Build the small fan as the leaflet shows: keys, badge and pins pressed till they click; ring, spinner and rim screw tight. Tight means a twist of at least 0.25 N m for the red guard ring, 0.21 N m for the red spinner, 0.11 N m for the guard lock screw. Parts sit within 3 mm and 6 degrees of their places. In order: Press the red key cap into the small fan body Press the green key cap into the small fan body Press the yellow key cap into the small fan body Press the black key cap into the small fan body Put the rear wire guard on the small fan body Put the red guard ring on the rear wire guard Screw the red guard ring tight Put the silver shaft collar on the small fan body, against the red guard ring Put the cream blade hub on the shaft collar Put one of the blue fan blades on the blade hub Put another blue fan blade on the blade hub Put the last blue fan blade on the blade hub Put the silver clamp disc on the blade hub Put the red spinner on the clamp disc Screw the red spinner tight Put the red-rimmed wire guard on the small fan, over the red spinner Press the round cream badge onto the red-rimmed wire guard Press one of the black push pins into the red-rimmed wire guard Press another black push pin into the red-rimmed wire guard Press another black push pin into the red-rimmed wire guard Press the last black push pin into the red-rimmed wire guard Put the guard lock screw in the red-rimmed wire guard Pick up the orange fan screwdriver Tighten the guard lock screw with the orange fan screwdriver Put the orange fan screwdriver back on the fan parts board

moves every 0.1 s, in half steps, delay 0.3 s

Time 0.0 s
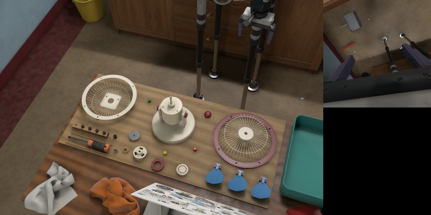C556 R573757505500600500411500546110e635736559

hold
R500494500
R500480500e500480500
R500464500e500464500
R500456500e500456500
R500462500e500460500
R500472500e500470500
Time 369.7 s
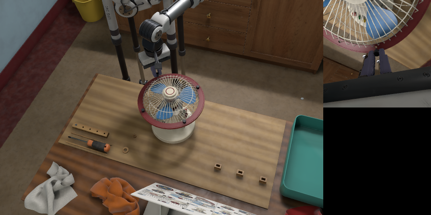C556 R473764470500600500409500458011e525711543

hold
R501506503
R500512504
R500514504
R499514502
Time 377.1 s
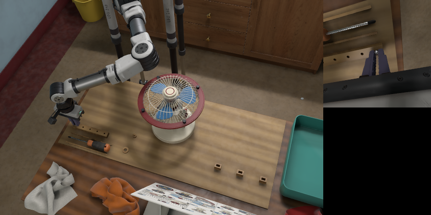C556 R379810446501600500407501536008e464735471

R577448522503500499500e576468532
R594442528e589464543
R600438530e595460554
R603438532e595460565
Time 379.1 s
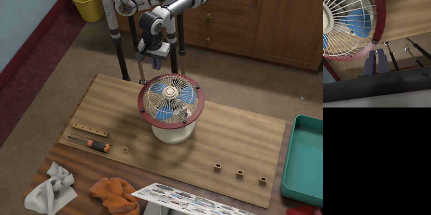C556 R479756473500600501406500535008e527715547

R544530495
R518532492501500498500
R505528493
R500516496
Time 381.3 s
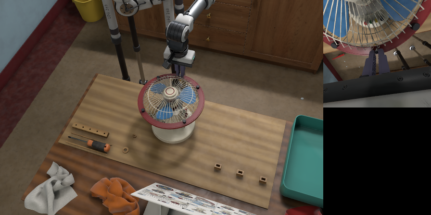C556 R496766471501600501406501535008e529722553

R502504501
hold
R502502501
R501502498
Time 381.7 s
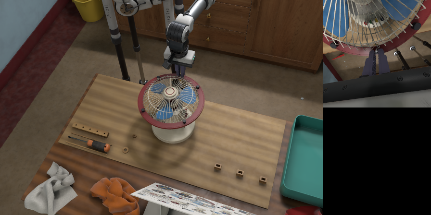C556 R496767471501600500406501535008e529723554

hold
R498502499
R498504499
R498504499
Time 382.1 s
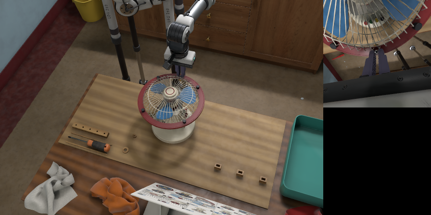C556 R496767471501600501406500535008e529723553

R499504502
hold
hold
R500500500500500500514
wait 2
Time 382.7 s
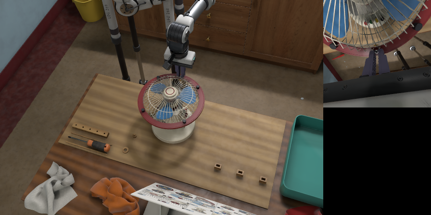C556 R496768471501600500406501535008e530723554

hold
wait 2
R500496500
R500486504
R490472509500496500500
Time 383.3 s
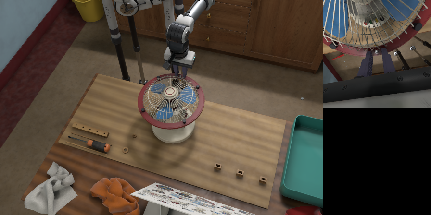C556 R496768471501600500406501535022e530723554

R471460515500488500500
R444460520500480500528e491464497
R414468524500470500500e489458490
R395476525500462500500e484450479
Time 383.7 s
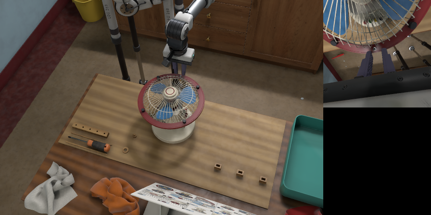C556 R494762473501600500405501531022e529720554

R388478527501460503500e480444473
R389488512501456503500e478450456
R390506487499454502500e477476417
R398526458499452502500e480512386
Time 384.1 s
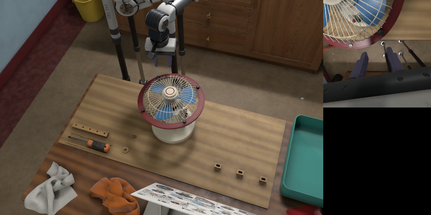C556 R473756478501600500400501506050e526710550

R413542434499454502500e475522378
R426550422499456502500e463512386
R432552418500458500500e460528387
R435552416500460500500e456538392
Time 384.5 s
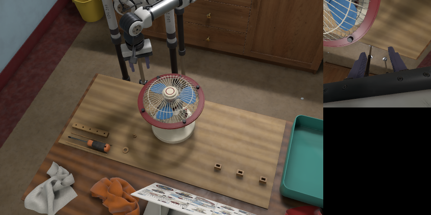C556 R450762469500600501405500468050e521708529

R436556414499460502500e447528402
R436556414497460501500
R437554415497460501500
R437556415498460499500
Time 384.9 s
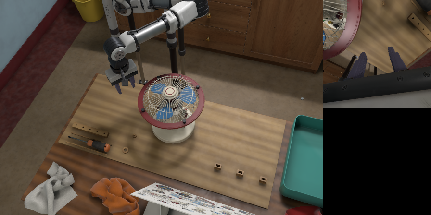C556 R438772454500600501417501445050e510714507

R438556413498458499500e429522427
R437554415498458499500e425526432
R437554417497460501500e423530438
R443554424497464501500
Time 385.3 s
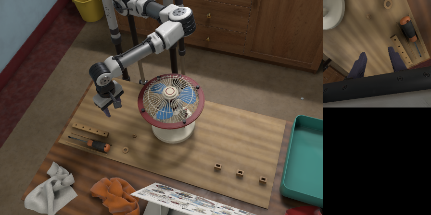C556 R422785434500600501440501420050e496718490

R453552436497470501500
R468546454498480499500
R486536476498490499500
R497522490
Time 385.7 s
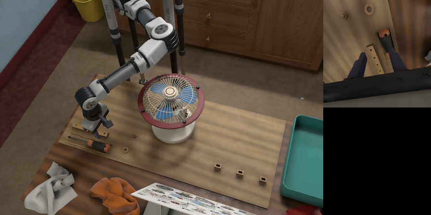C556 R411795421500600501460501409050e480726478

R503510499
hold
hold
hold
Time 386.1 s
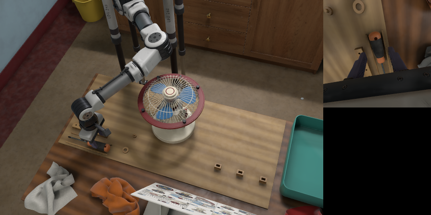C556 R409800418500600500464500407050e477729476

R498512499500498500500
R498526499
R497538501e495512496
R497544501
R497542501
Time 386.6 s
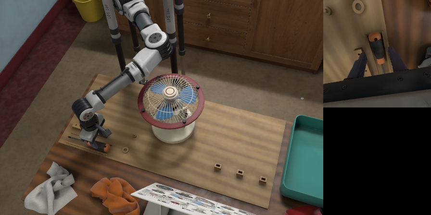C556 R409803417500600500464500407050e477730476

R499538502500498500500
R500530500
R500524500
R500514500
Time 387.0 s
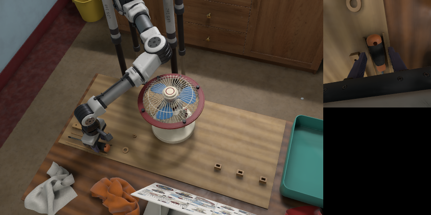C556 R409812418500600500465500406050e476734475

R500506500
hold
R500500500500500500460
R500500500500500500460
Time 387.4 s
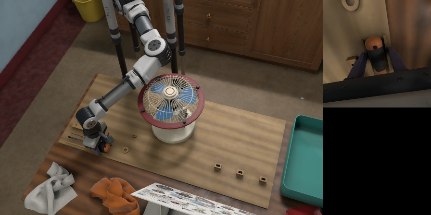C556 R409815418500600500465500406050e476736475

R500500500500500500460
R500500500500500500460
hold
hold
hold
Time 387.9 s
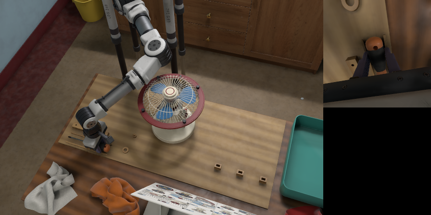C556 R409815418500600500465500406033e476736475

hold
R501488498498502499500
R500474496499504497500
R498464478496518492500e477476492
R494460457492534486500e462468488
R492458442489548479500e446468484
R486456433484558475500e443472486
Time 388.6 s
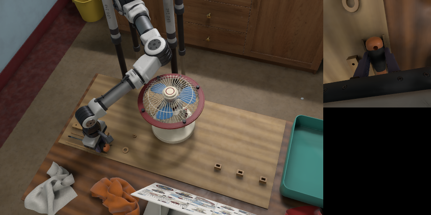C556 R409812417501600500463500407033e474734474

R477454436479562477500e451472488
R471454445476564478500e467468496
R465458457473564481500e484466503
R459458468469564485500
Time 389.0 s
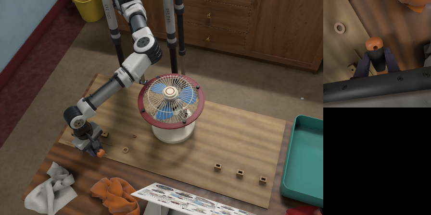C556 R406803404514598487431500428033e463727471

R456462482470564489500
R457464495469564493500
R459468506469564497500e546470521
R461472518468564499500
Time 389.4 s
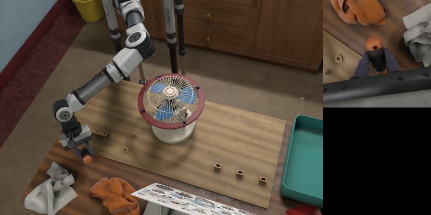C556 R398794396514590460405500467033e462721472

R469476527471558502500
R477482532476550506500
R488490527483536505500
R496500522492520504500e529502513
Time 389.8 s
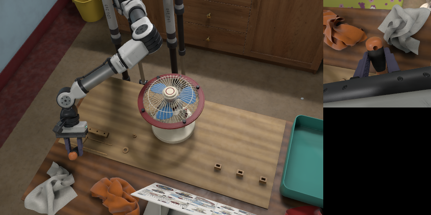C556 R390787398492578438401501514033e473717477

R501504520500508500500e514492509
R508502520507502498500e505484508
R510492525515500495500e499474508
R511480528522498491500e500478506
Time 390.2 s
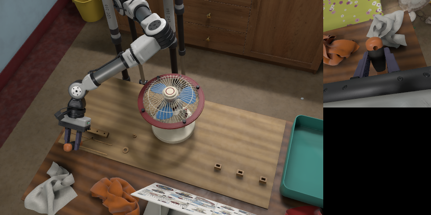C556 R387786404475571434407500536033e480717480

R513478535528500489500e501494503
R513480539532500488500e501494503
R513480539531500490500e500500500
R514480537529498490500e499508497
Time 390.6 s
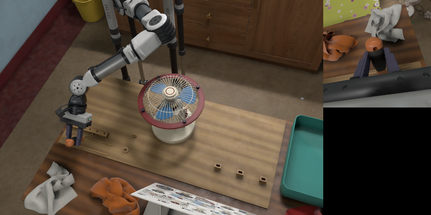C556 R390783408478578442407501536033e481713482

R515484540532498488500e495506496
R515486542532500488500e491496497
R513488539532500488500e489492496
R513490539529500490500e487492495
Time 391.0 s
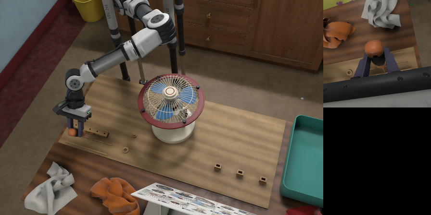C556 R393779416485590459407500536031e481714482

R513492535527500491500
R512494532525500490500
R512496536528500489500
R513496541529500490500
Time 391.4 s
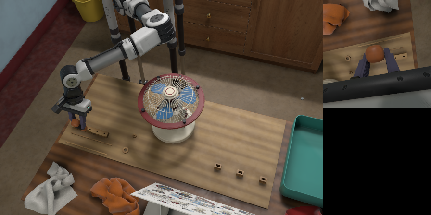C556 R395777424491597476407500536032e480712481

R514496537527500491500
R512498530522500491500
R506500517515500493500
R504500508
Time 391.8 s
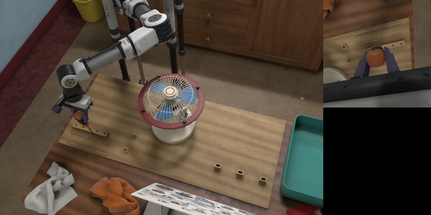C556 R398776431497600492407500536031e478712480

hold
hold
R502490501505498498500e491488501
R503476499505496498500e493488502
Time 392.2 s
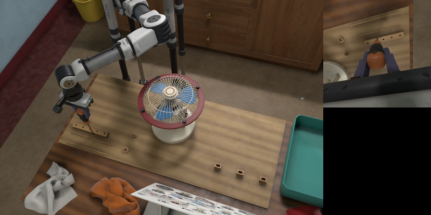C556 R399775433499600498407500536031e477712480

R511458506505488498500e504502501
R524446515503478499500e523498513
R545438529500462500500e544480531
R562434546500448500500e561484542
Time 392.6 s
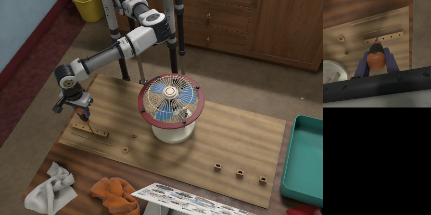C556 R399772434500600500406500534031e477711480

R573432557500440500500e570480553
R576434560501436498500e570472564
R577432562501436498500e566482563
R577430562503436499500
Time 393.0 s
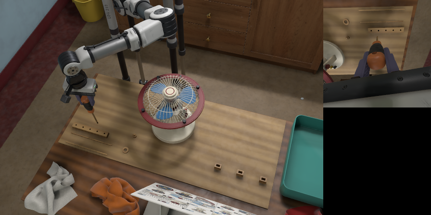C556 R412757443500600501400500499031e489708489

R579430563502434501500
R582434562502434501500
R589442558500434500500
R597452555501436498500e556498591
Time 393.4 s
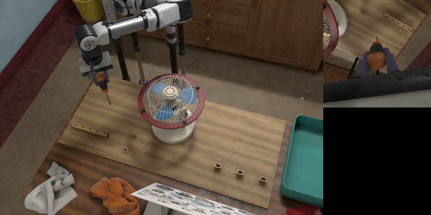C556 R426744454500600501409500458031e503702504

R603462551503436499500e555520582
R607470546502436501500e551522587
R609472546502438501500
R609472546500438500500e535512596
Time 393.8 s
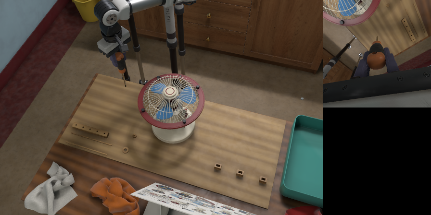C556 R448732468499600501443500418031e514701523

R609472540500436500500
R609476529500436500500
R601482509501438498500
R590488486501442498500e504502529
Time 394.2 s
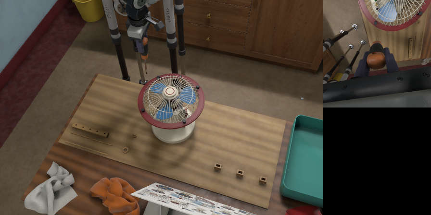C556 R468726476498600501480500402031e522703543

R576496466500448500500
R561502456500458500500e502508484
R541502464500470500500e501506479
R524500475498482499500
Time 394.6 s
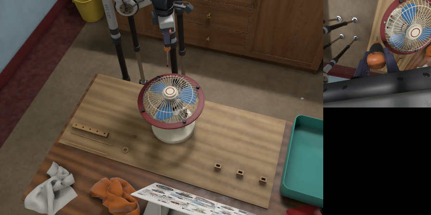C556 R489723477498600500524501403031e523703551

R511500487499492497500
hold
R500500500500500500500
hold
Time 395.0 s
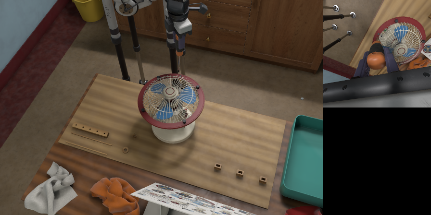C556 R497723470498600500543501410031e523703548

R498502499
R497512497
R497520497501500498500
R498516499
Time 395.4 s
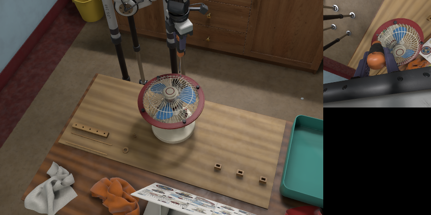C556 R497723470498600500543501410031e523704548

R497508501499500497500
R499504502
hold
R502502501
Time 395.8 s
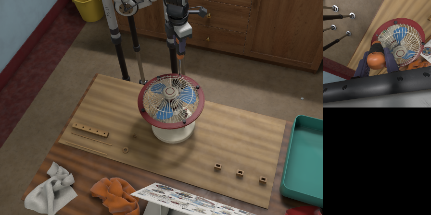C556 R496727470499600500543500410031e524705548

R503504499
R501504498
R499504497
R496504499
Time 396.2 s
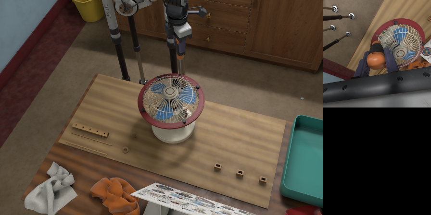C556 R496727470500600500543500410031e524705548

hold
hold
R497502501
hold
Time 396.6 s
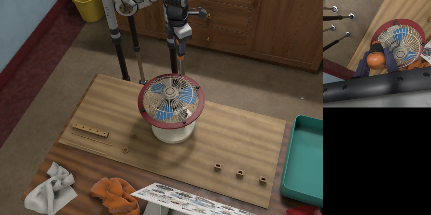C556 R496728470500600500543500410031e524705548

R500502500
hold
hold
hold
